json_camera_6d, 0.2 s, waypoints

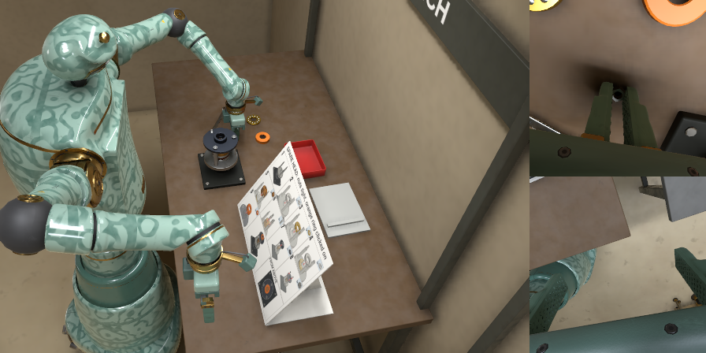R -119 243 1082, -4 67 74, 11 74 -66, 110. L -105 -149 1847, -5 67 74, 21 73 -65, 12. Base. Camera 1290, 5 -67 -74
{"right": {"position": [-0.119, 0.243, 1.082], "rotation": [0.993, -0.052, 0.102, 0.107, 0.740, -0.664], "gripper": 0.110}, "left": {"position": [-0.105, -0.149, 1.847], "rotation": [0.976, -0.124, 0.178, 0.211, 0.730, -0.649], "gripper": 0.012}, "base": [0.000, 0.000, 0.000]}

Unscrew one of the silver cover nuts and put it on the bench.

{"right": {"position": [-0.119, 0.243, 1.082], "rotation": [0.993, -0.052, 0.102, 0.107, 0.740, -0.664], "gripper": 0.110}, "left": {"position": [-0.105, -0.148, 1.848], "rotation": [0.976, -0.124, 0.178, 0.212, 0.730, -0.650], "gripper": 0.026}, "base": [0.000, 0.000, 0.000]}
